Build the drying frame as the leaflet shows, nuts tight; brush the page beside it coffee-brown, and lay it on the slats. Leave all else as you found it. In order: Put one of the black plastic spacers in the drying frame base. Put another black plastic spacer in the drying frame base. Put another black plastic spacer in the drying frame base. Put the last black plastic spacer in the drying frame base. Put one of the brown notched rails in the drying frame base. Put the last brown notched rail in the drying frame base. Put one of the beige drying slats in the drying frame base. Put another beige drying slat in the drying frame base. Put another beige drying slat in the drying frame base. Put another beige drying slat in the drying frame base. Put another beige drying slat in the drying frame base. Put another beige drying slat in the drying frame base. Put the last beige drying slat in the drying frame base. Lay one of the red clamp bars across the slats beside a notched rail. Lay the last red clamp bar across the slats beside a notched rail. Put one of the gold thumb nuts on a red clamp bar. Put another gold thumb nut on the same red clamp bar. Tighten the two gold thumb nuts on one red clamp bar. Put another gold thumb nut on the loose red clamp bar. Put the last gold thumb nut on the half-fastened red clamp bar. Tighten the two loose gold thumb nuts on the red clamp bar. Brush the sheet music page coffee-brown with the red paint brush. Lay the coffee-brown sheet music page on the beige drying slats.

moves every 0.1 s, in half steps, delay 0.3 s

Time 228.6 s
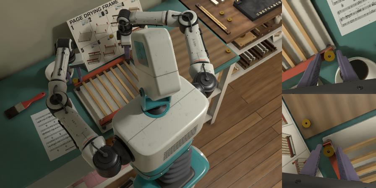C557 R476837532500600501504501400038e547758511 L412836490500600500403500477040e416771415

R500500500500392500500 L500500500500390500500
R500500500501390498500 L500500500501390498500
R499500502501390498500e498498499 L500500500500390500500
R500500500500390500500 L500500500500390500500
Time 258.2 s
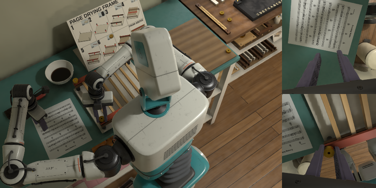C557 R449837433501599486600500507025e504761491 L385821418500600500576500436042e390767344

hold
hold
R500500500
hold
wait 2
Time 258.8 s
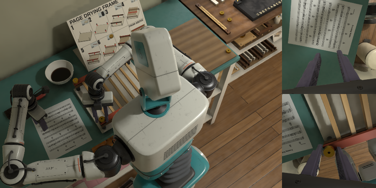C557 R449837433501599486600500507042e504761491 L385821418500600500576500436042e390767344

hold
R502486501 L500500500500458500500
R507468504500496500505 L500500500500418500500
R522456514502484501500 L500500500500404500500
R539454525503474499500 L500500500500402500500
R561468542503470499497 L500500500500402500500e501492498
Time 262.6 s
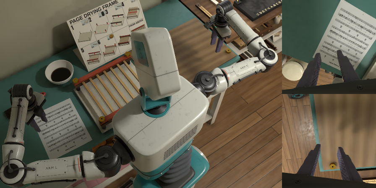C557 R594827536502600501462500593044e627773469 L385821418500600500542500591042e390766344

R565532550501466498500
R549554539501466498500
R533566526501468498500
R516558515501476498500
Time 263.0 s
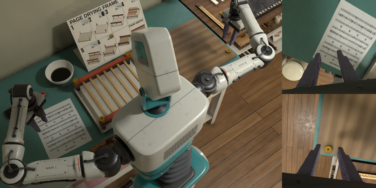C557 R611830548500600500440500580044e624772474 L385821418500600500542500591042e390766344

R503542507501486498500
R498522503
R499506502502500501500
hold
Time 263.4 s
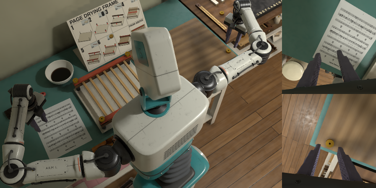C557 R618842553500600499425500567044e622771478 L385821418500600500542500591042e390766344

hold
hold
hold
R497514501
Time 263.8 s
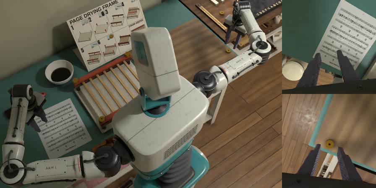C557 R618844553500600500425500566044e622771478 L384821418500600500542500591042e390766344

R497528501
R497544501
R497554501e493508507
R500550500
R500534500
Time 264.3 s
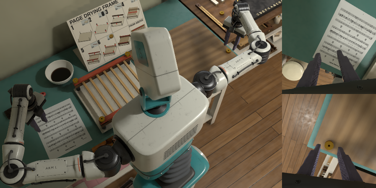C557 R617848553500600500425500566044e621771478 L385821418500600500542500591042e390766344

R500518500
R500506500
hold
hold
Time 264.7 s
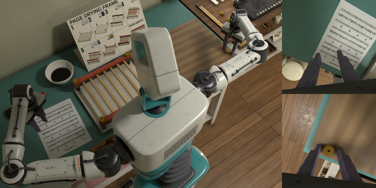C557 R617857553500600500425500566044e620771480 L385821418500600500542500591042e390766344

R500500500500500500473
hold
hold
hold
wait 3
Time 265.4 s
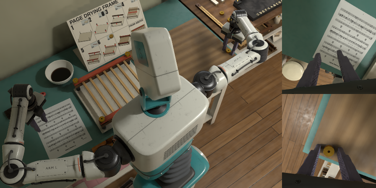C557 R617858553500600500425500566044e620771480 L385821418500600500542500591042e390766344

hold
R500484500 L512500503500496500500
R500464500500498500500 L527500506500490500500
R500436500500492500500 L553502511500482500500
R498414499500486500500 L573502516500474500500
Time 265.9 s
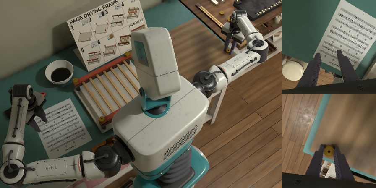C557 R617858553500600500425500566025e620771480 L385821418500600500542500591042e390766344

R489406491498478499500 L588502519500470500500
R476414482498470499500 L594502521501468498500
R458436470498464499500e510506480 L597502523501466498500
R440458456498464499500e513512477 L597502523501466498500
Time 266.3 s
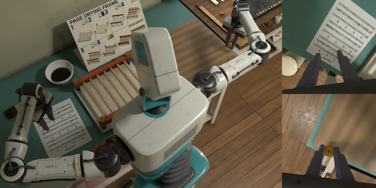C557 R617845553500600501421499562025e622771478 L395821421499600500530501596042e389766347

R427478447499466502500 L598504521501466498500
R418492439499466502500 L597504520501466498500e506490564
R413500436497468501500 L597502520498466499500e509484570
R411502435496468502500 L594502521501466498500e516486575
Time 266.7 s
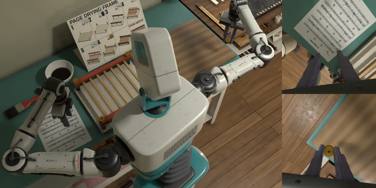C557 R608830547501600501409501540025e624772474 L416822426499600500505500600042e389766357

R411502435496468502500 L585504520501468498500e516496568
R409500434499466502500 L571506515501470498500
R408502435499466502500 L550512511501480498500
R408502435498468503500e494502513 L529516507501490498500
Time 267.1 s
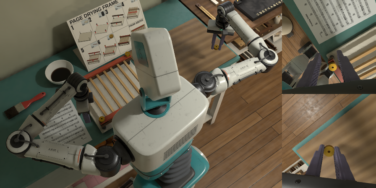C557 R590829533501600501401501517025e627774469 L437823430499600500480500598042e391763372

R411502435496468502500e490500522 L512510503
R411500435497468501500e484496532 L504504501
R410500437497468501500
R410500437499466502500
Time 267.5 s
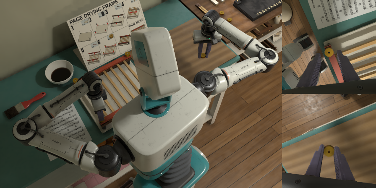C557 R572829520500600501400501492025e627773469 L448825433499600500465500594042e394764382

R411502435499466502500
R411500435499468502500
R411500435496468502500
R411500435496468502500
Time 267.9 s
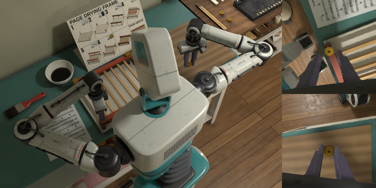C557 R553829506501600501405501468025e622771478 L449825433500600500465500594042e394764382

R413502436499468502500e413474572
R414502437499468502500
R422502444499468502500
R432506451499470502500
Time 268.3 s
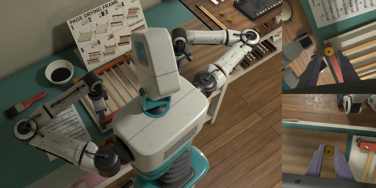C557 R534829491500600500416501446025e609767493 L449825433500600500465500594042e394764382

R451512466499480502500
R470516480499490502500
R487512491
R495504497
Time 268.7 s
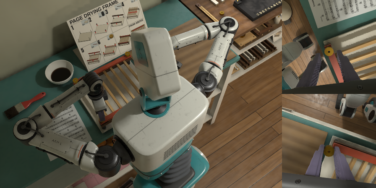C557 R517830479500600501431501428025e587762506 L449825433500600500465500594042e394764382

hold
hold
R502504501 L500510500
R502512501498500499500 L500524500
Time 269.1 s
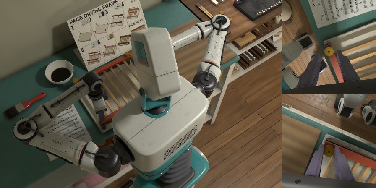C557 R513832476500600500434500425025e581763508 L449825433500600500465500594042e394764382

R500516500 L502538501498500499500
R500516500 L502544501
R500516500 L500538500
R500514500 L500528500
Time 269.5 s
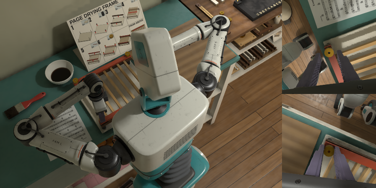C557 R513834476500600500434500425025e581763508 L449829433500600500465500594042e394766382

R500508500 L499516502
L500506500
hold
hold
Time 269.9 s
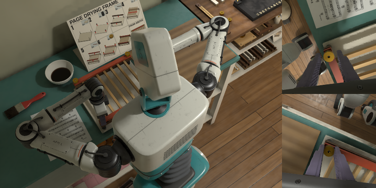C557 R513837476500600500434500425025e581765509 L449836433500600500465500594042e394770382

L500498500500500500473
hold
L500500500
hold
hold
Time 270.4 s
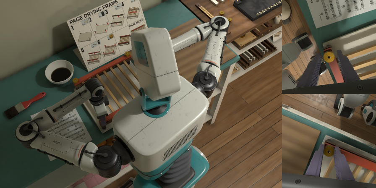C557 R513837476500600499434500425025e581765509 L449836433500600500465500594042e394771382

hold
R500502500500520500500 L500500500500524500500
R500502500500558500500 L500500500500568500500
R500502500500584500500e500496500 L499500502500598500500e499496502
R500502500500590500500 L499500502500608500500
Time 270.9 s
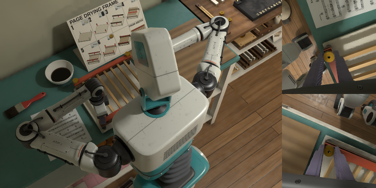C557 R513837476500600499433500426025e581765509 L449836433500600500467500594027e394770382

R500502500500592500500 L499500502500608500500
R500502500500592500500 L499500502500608500500
R500502500500592500500 L499500502500608500500e498492499
R500502500500592500500 L501500503500610500500
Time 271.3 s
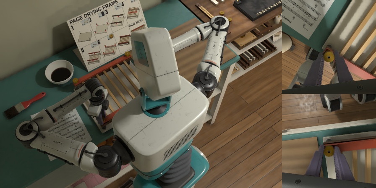C557 R513837476500600500403500477025e581764509 L449836433500600500537500593027e394770382

R500502500500592500500e500494500 L501500503500610500500
R500502500500590500500 L501500503500608500500
R500502500500590500500 L501500503501608498500
R500502500498592499500 L501500503501608498500
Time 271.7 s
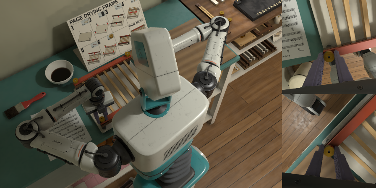C557 R513837476500600500410500544025e581765509 L449836433500600499593500536027e394769383

R500500500498592499500 L501500503501608498500
R500500500500590500500e496494499 L501500503500608500500e497494501
R500500500500590500500 L501500503501608498500
R500500500500592500500 L502500501501610498500
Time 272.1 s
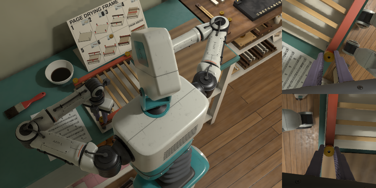C557 R513837476500600500459500591025e581765509 L449837433500600499590500457027e394770382

R500500500500592500500 L502500501501610498500
R500500500500590500500 L502500501500608500500
R500500500500590500500e500496500 L502500501500608500500e499494497
R500500500498592499500 L502500501501608498500
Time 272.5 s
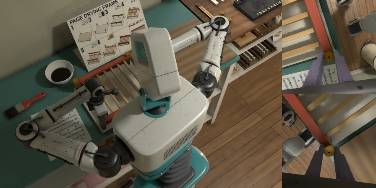C557 R513837476500600500526500597025e581764509 L449837433500600499530499405027e394770382

R500500500498592499500 L502500501501608498500
R500500500500592500500 L502500501501608498500
R500500500500592500500 L502500501500610500500
R500500500500590500500e500494500 L502500501500610500500e497496501
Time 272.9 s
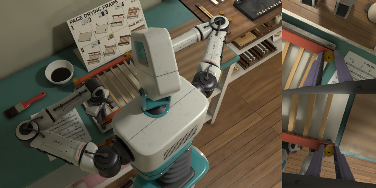C557 R513837476500600500581500558025e581764509 L449837433500600500452500412027e394769383

R500500500500590500500 L502500501501608498500
R500500500500592500500 L502500501500608500500
R500500500500592500500 L500500500500608500500
R500500500500590500500 L500500500500608500500
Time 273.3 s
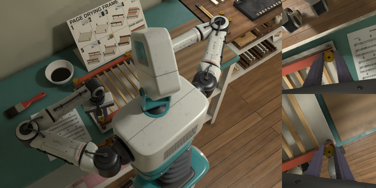C557 R513837476500600500600500494025e581764509 L449837433500600500403500475027e394770383

R500500500500570500514e500496500 L500498500500584500515
R500500500500536500513 L500498500498542499511
hold
hold
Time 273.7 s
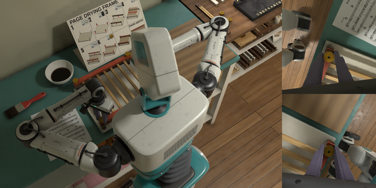C557 R513837476500600500574500433025e581765509 L449837433500600500414500552027e394770383

L500500500
hold
R500500500500474500500 L500502500500474500500
R500500500500430500500 L500500500500432500500e498492499
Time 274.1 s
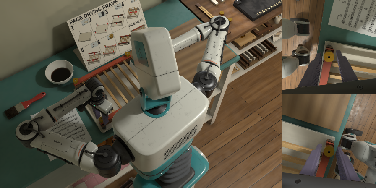C557 R513837476500600500568500427038e581764509 L449836433500600499420500560038e394770383

R500500500500402500500 L500500500500402500500
R500500500500392500500 L500500500502392501500
R500500500500390500500e500494500 L500500500500390500500
R500500500500390500500 L500500500500390500500
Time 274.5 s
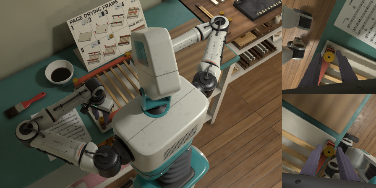C557 R513837476500600500589500454038e581764509 L449837433500600499405500531038e394769383

R499500502500390500500 L500500500500390500500
R500500500500390500500 L500500500500390500500e500494500
R500500500500390500500 L500500500500390500500
R500500500499390502500 L500500500500390500500
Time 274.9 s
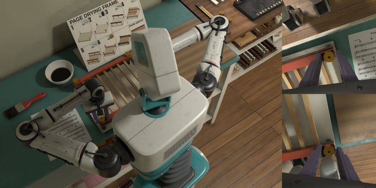C557 R513837476500600500594500533038e581764509 L449837433500600500413500451038e394770382

R500500500499392502500e506500499 L500500500500390500500
R502500501502392501500 L500500500499392502500
R500500500502390501500 L500500500499392502500
R500500500500390500500e498496499 L500500500500390500500
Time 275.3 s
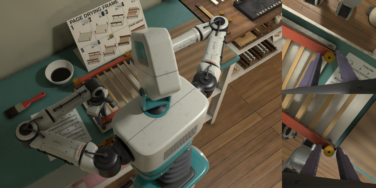C557 R513837476500600499539501592038e581765509 L449837433500600500477500403038e394770382

R500500500498390499500 L500500500500390500500e498496499
R500500500500390500500 L500500500500390500500
R500500500500390500500 L500498500500390500500
R500500500500392500500 L500500500500390500500
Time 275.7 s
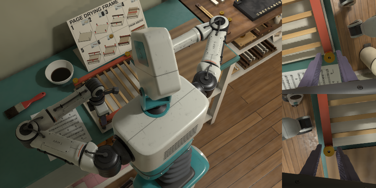C557 R513837476500600500459500591038e581764509 L449837433500600500556500417038e394770383

R500500500500392500500e500500500 L500500500500390500500
R500500500500390500500 L500500500500392500500
R500500500500390500500 L500500500500392500500
R500500500500390500500e500496500 L500502500500390500500e497498501
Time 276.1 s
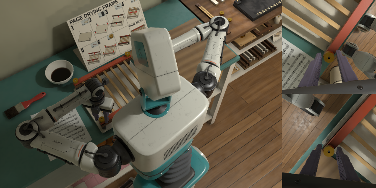C557 R513837476500600500405500532038e581765509 L449837433500600500599500485038e394770383

R500500500500390500500 L500500500500390500500
R500500500500390500500 L501500498500390500500
R500500500500392500500 L500500500500390500500
R500500500500392500500e500496500 L500500500500390500500
